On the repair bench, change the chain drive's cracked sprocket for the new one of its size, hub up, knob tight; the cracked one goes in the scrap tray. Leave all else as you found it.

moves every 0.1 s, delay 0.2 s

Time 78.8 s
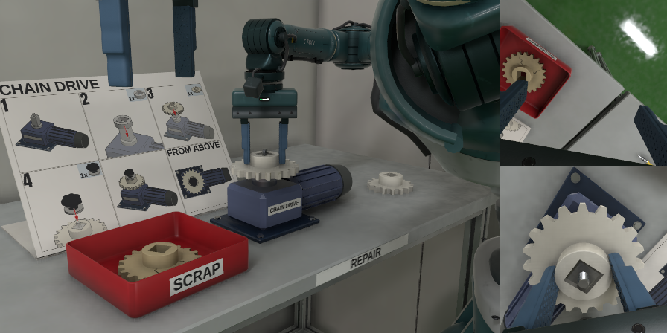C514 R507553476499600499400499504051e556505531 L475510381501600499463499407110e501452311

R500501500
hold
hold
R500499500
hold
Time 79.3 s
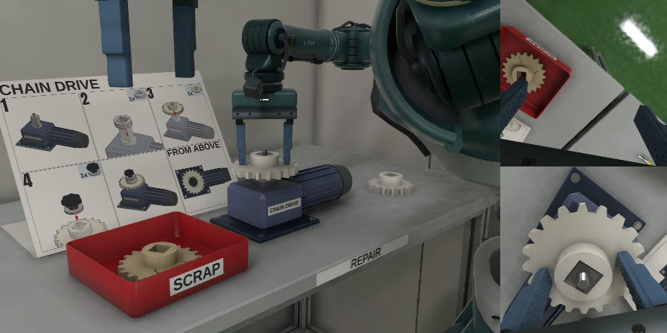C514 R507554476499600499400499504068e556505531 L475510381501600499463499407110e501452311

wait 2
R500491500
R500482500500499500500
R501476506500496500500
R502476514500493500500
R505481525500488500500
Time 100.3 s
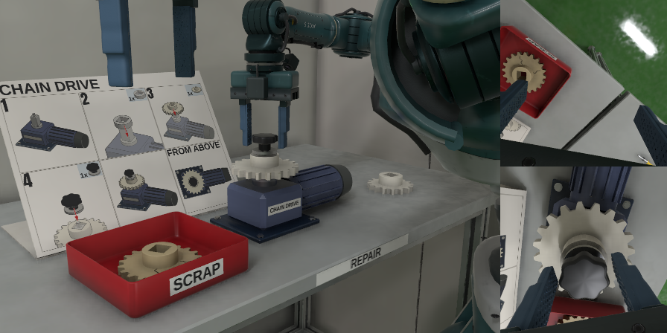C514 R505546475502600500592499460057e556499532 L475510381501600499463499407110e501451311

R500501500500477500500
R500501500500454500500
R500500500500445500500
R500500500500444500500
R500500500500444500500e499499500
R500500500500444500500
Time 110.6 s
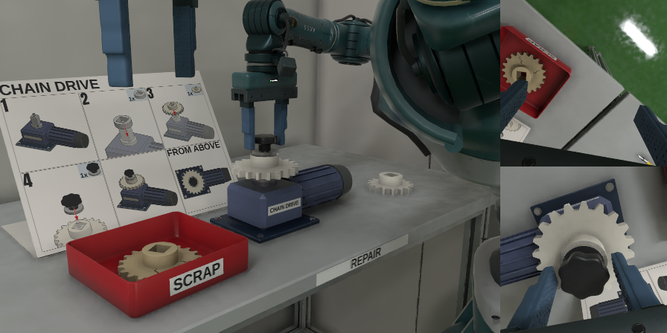C514 R506546476499600498432498427056e556502531 L475510381501600499463499407110e501452311

R500499500500444500500
R500500500500449499500
R500500500500468499500
R500500500500488500500
hold
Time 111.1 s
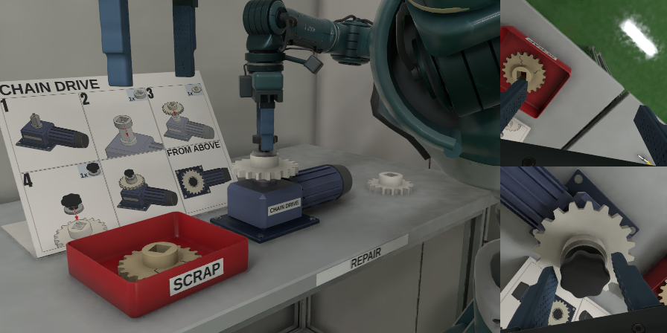C514 R505546476501600499522499402056e555502531 L475510381501600499463499407110e501452311

hold
R500500500500501500460
R500500500500500500460
R500500500500500500460
R500500500500500500460
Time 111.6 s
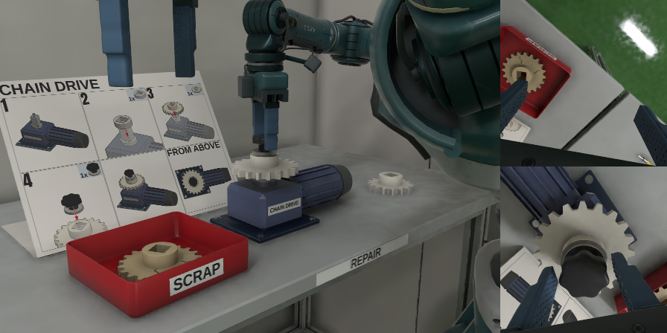C514 R505546476501600499526499403050e556502531 L475510381501600499463499407110e501452311

R500500500500500500490
R500500500500500500490
R500500500500500500490
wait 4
R500500500500522500500
R500500500500543500500e499496499
R500500500500551500500
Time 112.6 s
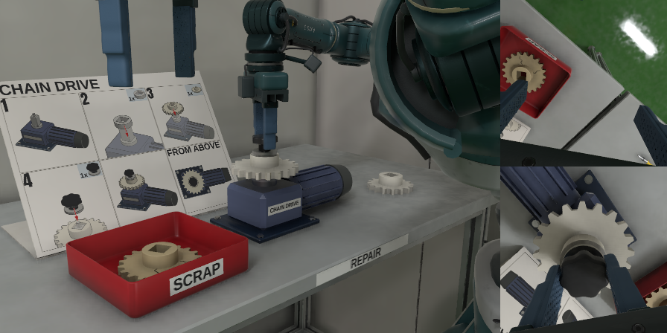C514 R506546476501600499514499401042e556503531 L475510381501600499463499407110e501452311

R500500500500551500500
R500501500500551500500
R500501500500551500500
R500501500500552500500
R500501500500552500500
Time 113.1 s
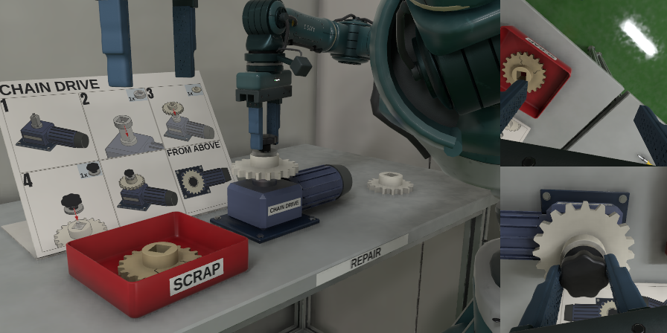C514 R506546477500600498428499431042e556502531 L475510381501600499463499407110e501452311

R500501500500552500500e500495500
R500501500500552500500
R500500500500551500500
R500500500500551500500
R500500500500552500500
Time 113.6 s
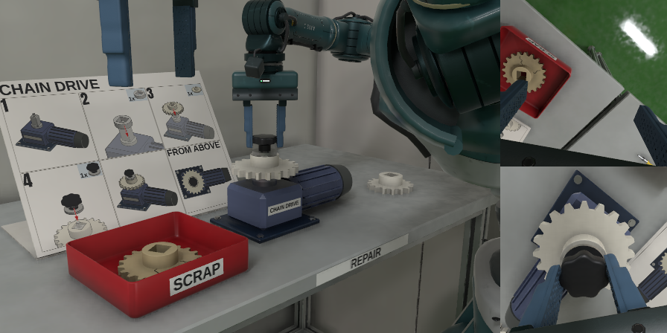C514 R507546476498600500402499520042e556501531 L475510381501600499463499407110e501452311

R500500500500552500500
R500500500500552500500
R500500500500552500500
R501500500500552500500
R501500500500552500500e501496501
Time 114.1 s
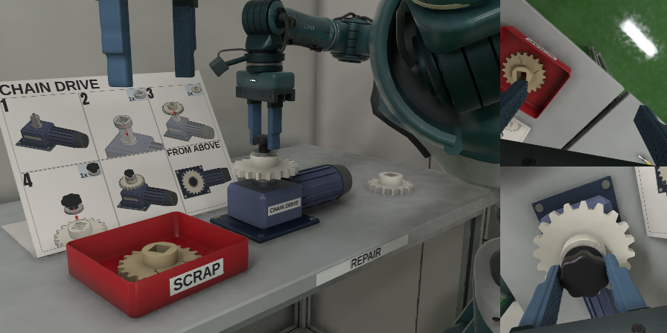C514 R507546475499600501461499592042e556501531 L475510381501600499463499407110e501452311

R501501500500552500500
R501501500500551500500
R501501500500551500500
R501501500500552500500
R501501500500552500500
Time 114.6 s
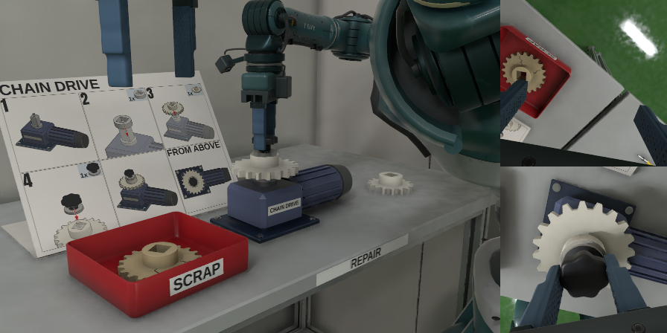C514 R507546474500600502553499585042e556500531 L475510381501600499463499407110e501452311

R501501500500552500500e499498500
R501501500500552500500
R501501500500552500500
R501501500500552500500
R501501500500548500500e500496499
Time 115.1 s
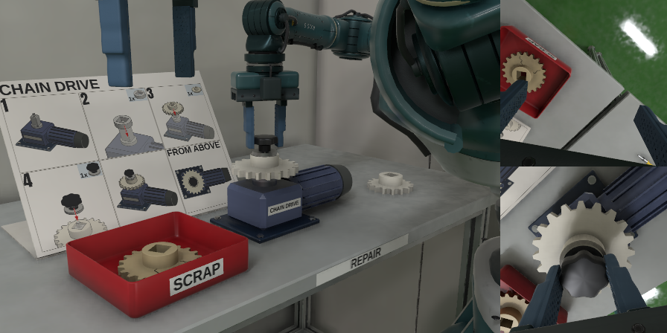C514 R506546475501600501600499505042e556500532 L475510381501600499463499407110e501452311

R501501500500530500500
hold
hold
hold
R501500500500500500515
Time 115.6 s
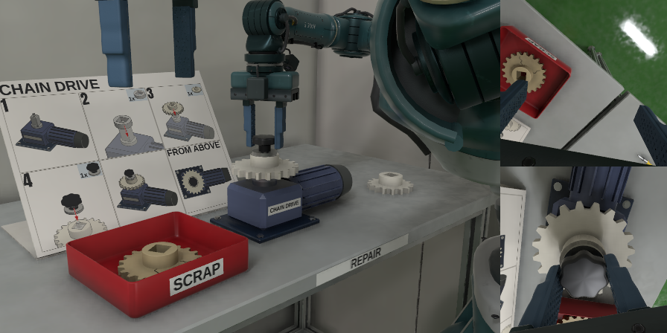C514 R505546475502600500592499460042e556498532 L475510381501600499463499407110e501451311

R501500500500500500514
R500500500
hold
hold
hold
R500500500500477500500
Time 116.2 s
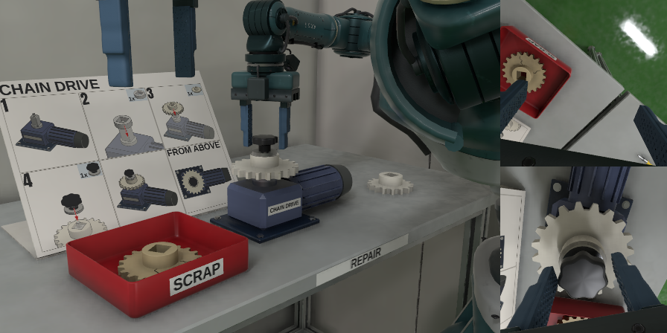C514 R506546475502600500592499460056e556498532 L475510381501600499463499407110e501451311

R500501500500454500500
R500501500500445500500
R500500500500444500500
R500500500500444500500
R499500500500444500500
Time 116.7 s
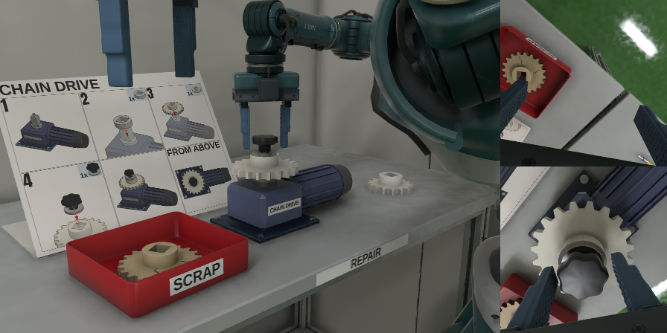C514 R506546474501600501594498533056e556500532 L475510381501600499463499407110e501451311

R499500500500445500500e499499500
R500500500500445500500
R500500500500444500500
R500500500500444500500
R500500500500444500500
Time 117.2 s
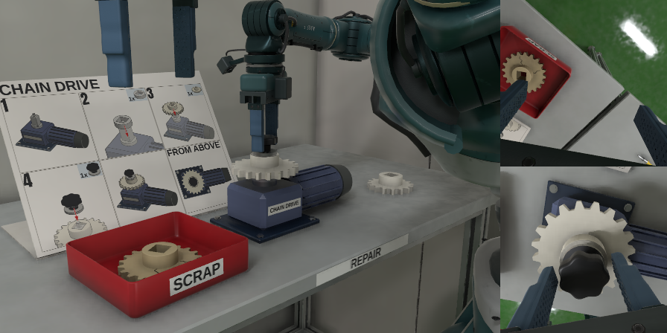C514 R507546474500600502520498598056e556500531 L475510381501600499463500407110e501452311

R500501500500444500500e501499501
R500501500500444500500
R500501500500444500500
R500501500500444500500
R500500500500444500500
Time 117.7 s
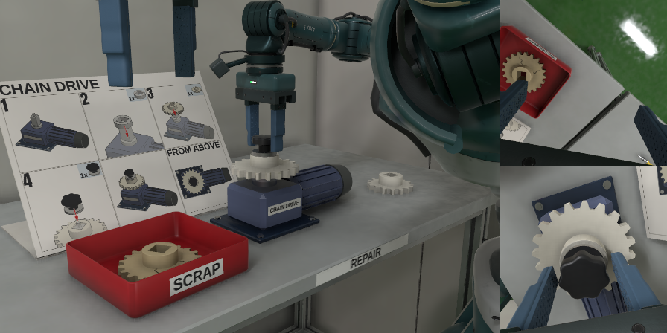C514 R508546475498600501426498567056e556501531 L475510381501600499463499407110e501452311

R500500500500445500500
R500500500500445500500e500497500
R500500500500444500500
R500499500500444500500
R500500500500444499500
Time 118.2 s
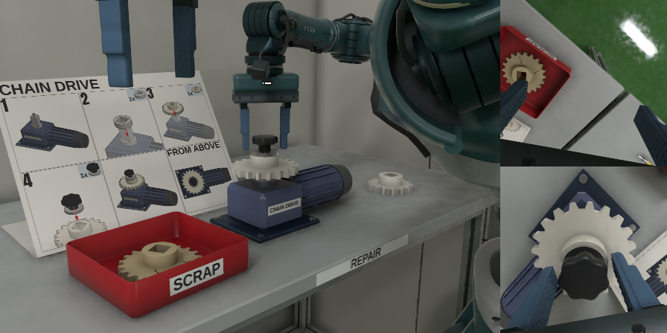C514 R507547476498600499404498471056e556501531 L475510381501600499463500407110e501452311

R500501500500444499500
R500500500500445500500
R500500500500445500500
R500500500500444500500e499498499
R500501500500448500500
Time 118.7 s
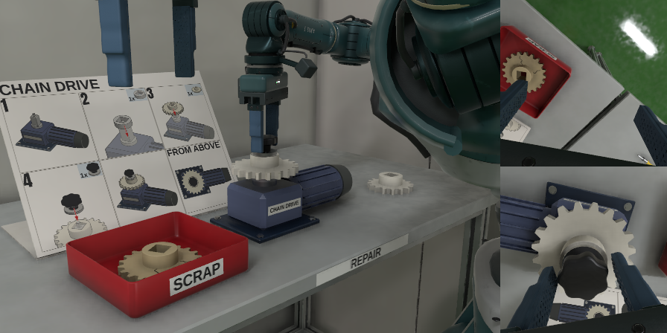C514 R506547476500600499476499403056e556503531 L475510381501600499463499407110e501452311

R500500500500468500500
R500500500500488500500
hold
hold
R500500500500500500460
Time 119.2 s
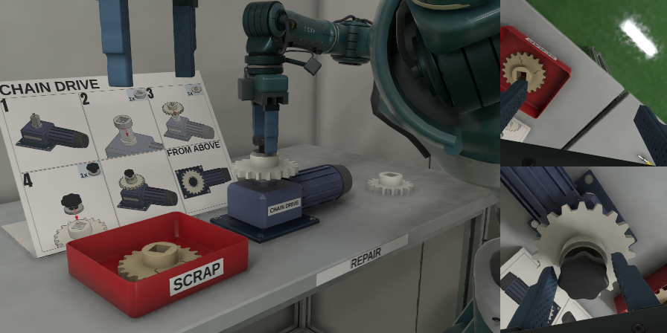C514 R505547476501600499526499404056e556502531 L475510381501600499463499407110e501452311

R500500500500500500460
R500500500500500500460
R500500500500501500460
R500500500500500500490
R500500500500500500490
R500500500500500500490
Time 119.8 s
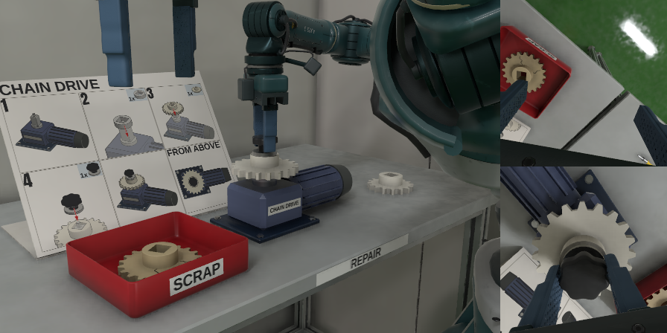C514 R505547476501600499526499403042e556502531 L475510381501600499463499407110e501452311

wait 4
R500500500500520500500
R500500500500540500500
R500500500500547500500
R500500500500547500500
R500500500500548500500e500498500
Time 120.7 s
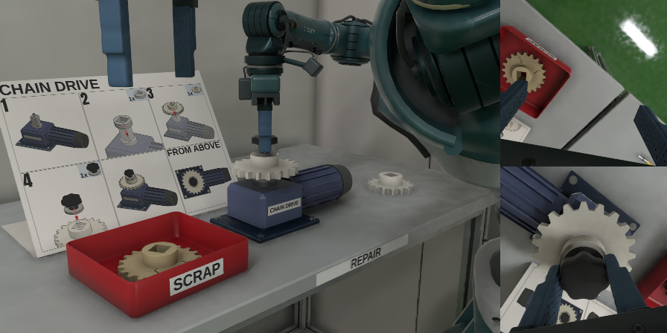C514 R506547476501600499481499402042e556502531 L475510381501600499463499407110e501452311

R500501500500548500500
R500500500500548500500
R500500500500548500500
R500500500500548500500
R500500500500548501500e501495501
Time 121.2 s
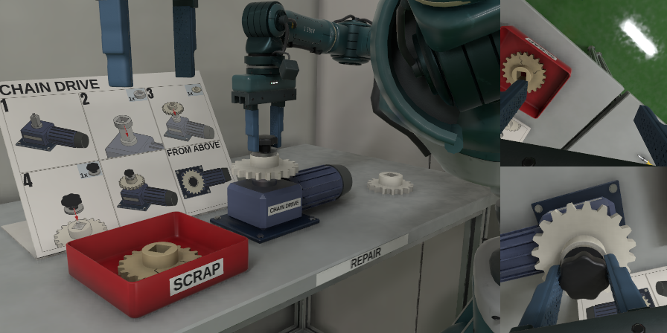C514 R507547477499600499411499454042e556502531 L475510381501600499463499407110e501452311

R500500500500548501500
R500500500500548501500
R500500500500548501500
R500500500500547501500
R500500501500548501500
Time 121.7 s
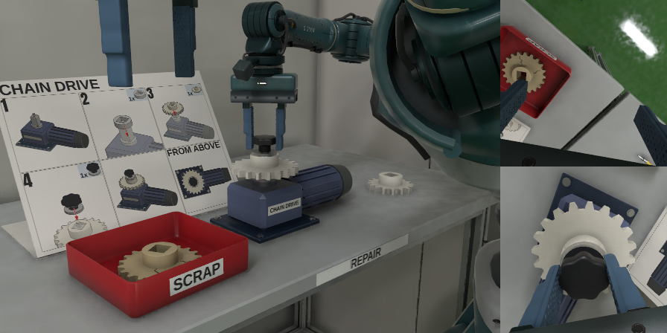C514 R507547476499600500408499539042e556501531 L475510381501600499463500407110e501452311

R500500501500548500500
R500500500501548500500
R500500500501546500500
R500500500501533500500
R500500500501520500500
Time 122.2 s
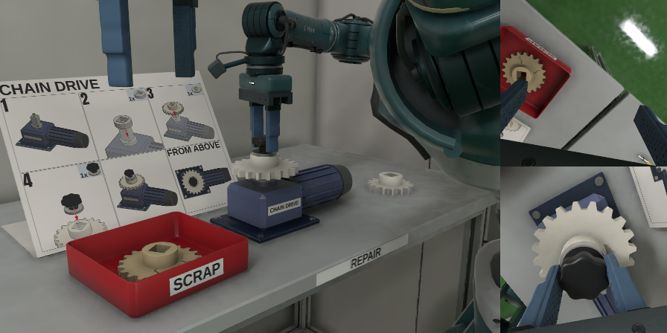C514 R507547475499600501472499596042e556501531 L475510381501600499463499407110e501452311

R500500500501513500500
R500500500501512500500
R500500500501512500500e500495501
R500500500501512500500
R500500500501512500500
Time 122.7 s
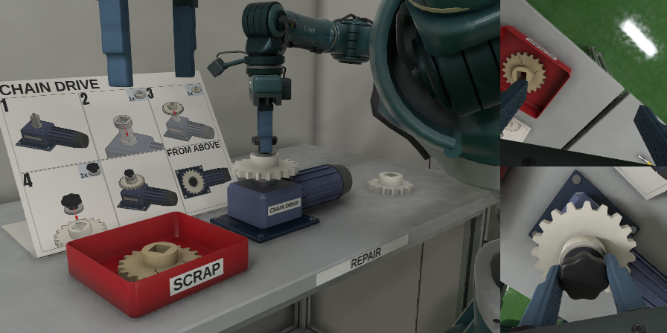C514 R507547475499600501500499600042e556501531 L475510381501600499463499407110e501452311

R500500500501513500500
R500500500501513500500
R500500501501512500500
R500500500501513500500
R500500500501512500500
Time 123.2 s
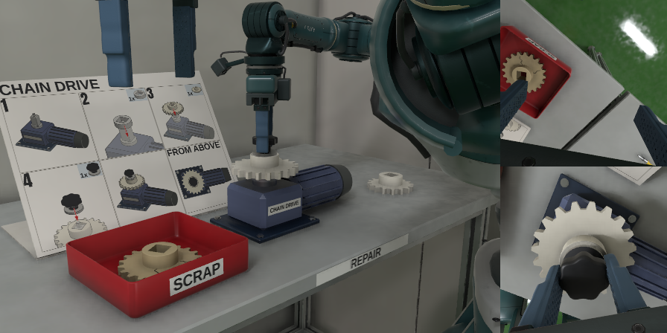C514 R507547474500600501522499597042e556500531 L475510381501600499463499407110e501452311

R500500500501508500500
hold
hold
R500500500501504500500
R500500500501507500500
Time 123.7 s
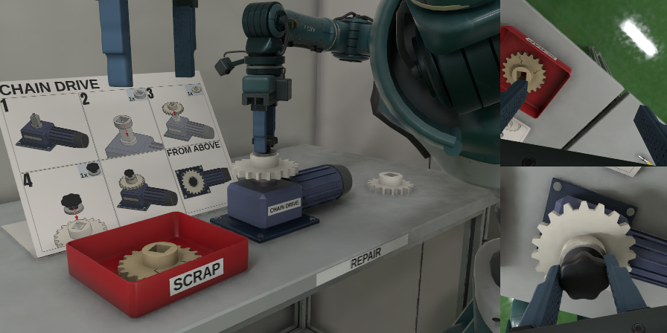C514 R507547474500600501533499594042e556500531 L475510381501600499463499407110e501452311

R500500500501508500500
R500500500501508500500
R500500500501509500500
R500500500501509500500
hold
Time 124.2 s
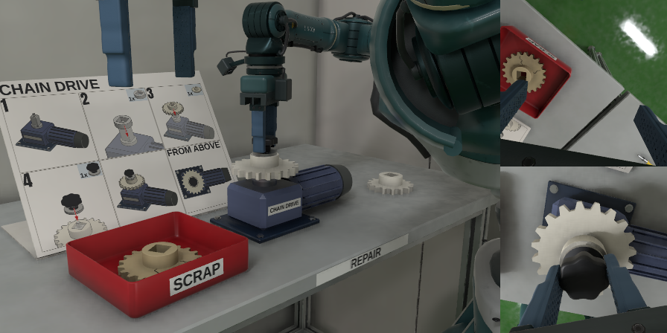C514 R507547474500600502542499591042e556500531 L475510381501600499463499407110e501452311

hold
R500500500500505500500
R500500500500508500500
R500500500500509500500
R500500500500508500500
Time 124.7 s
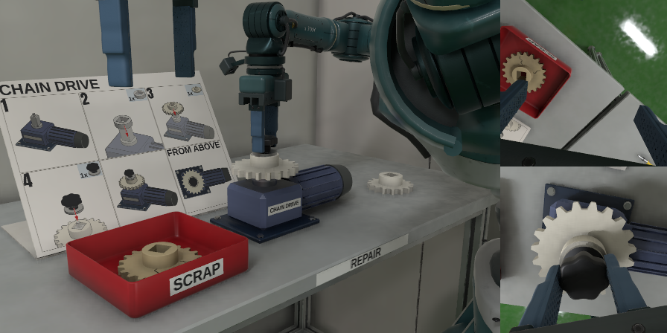C514 R507547474500600502548498588043e556500531 L475510381501600499463499407110e501452311

R500500500500508500500
R500500500500508500500
R500500500500507500500
hold
hold
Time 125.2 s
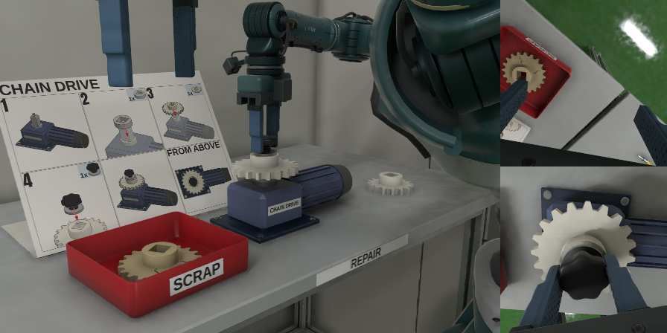C514 R507547474500600502555498583043e556501531 L475510381501600499463499407110e501452311

R500499500500502500500
hold
R500498500500501500500
R500497500
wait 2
R500497501500501500540
R500497501500501500540
R500497500500501500540
R500500500500500499540
R500501500500500499540
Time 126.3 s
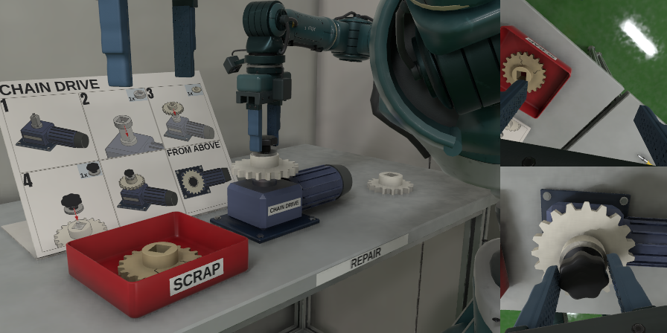C514 R507546474500600502556499583057e556500531 L475510381501600499463499407110e501452311

R500501500500500500540
hold
hold
hold
hold
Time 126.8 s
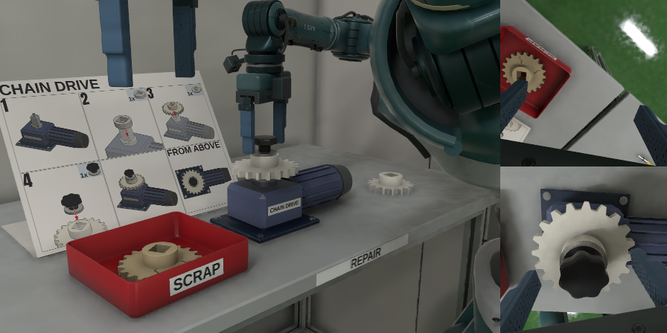C514 R507546474500600502556498583102e556500531 L475510381501600499463499407110e501452311

hold
hold
R500492500 Le499495500
R500483500
R500476499
R501474500
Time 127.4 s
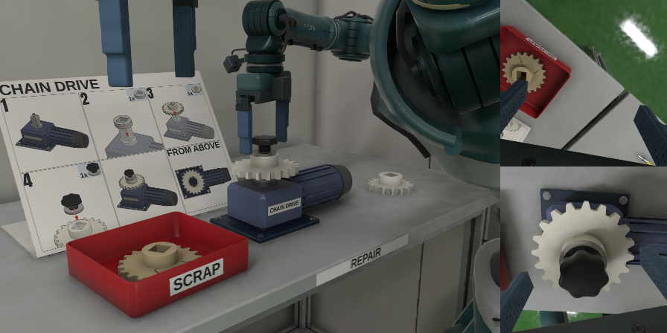C514 R507544474500600502556498583110e556498531 L475510381501600499463499407110e501451311

R504469503
R507468507
R510470511
R513474514e517484505
R513480514e520481505
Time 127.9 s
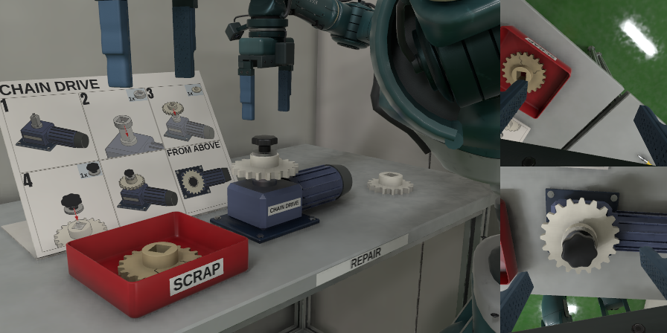C514 R509528476500600502556498583110e558491532 L475510381501600499463499407110e501451311

R512484513
R511487512
R510490511
R508493509
R506495506
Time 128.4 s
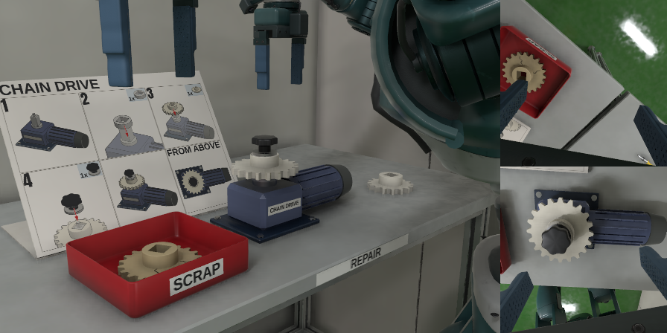C514 R515519483500600502556499583110e568486534 L475510381501600499463499407110e501451311

R503497503
hold
hold
hold
hold
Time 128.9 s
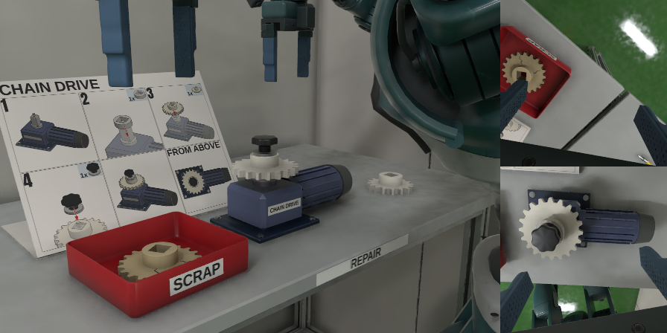C514 R518517485500600502556498583110e570486535 L475510381501600499463499407110e501451311

hold
hold
hold
hold
hold
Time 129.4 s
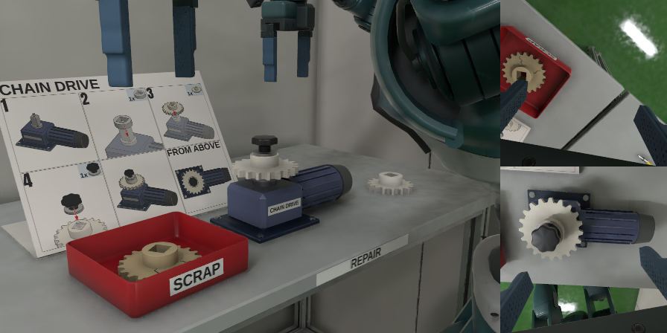C514 R518517485500600502556498583110e570486535 L475510381501600499463499407110e501451311

hold
hold
hold
hold
hold
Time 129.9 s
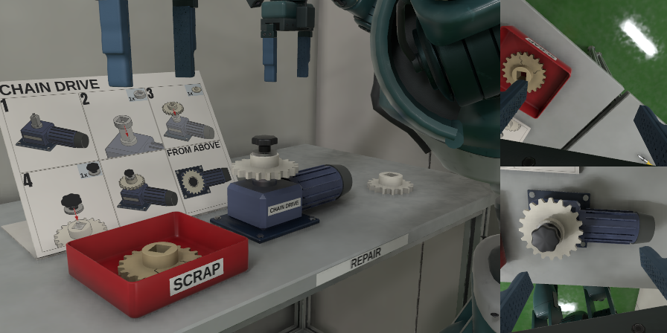C514 R518517485500600502556498583110e570486535 L475510381501600499463499407110e501451311

done
